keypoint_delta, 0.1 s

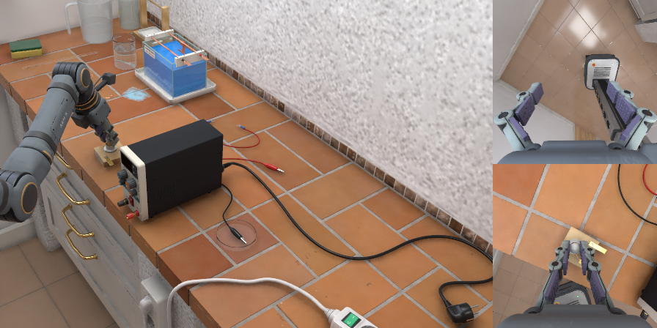R -298 850 1224, 20 91 35, 87 0 -50, 18. L -955 641 1015, 0 100 0, 99 0 -13, 106. Camera 908, 3 60 80, 100 -5 0

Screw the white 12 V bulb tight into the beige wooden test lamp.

R490501508526500491509500484 L500500500
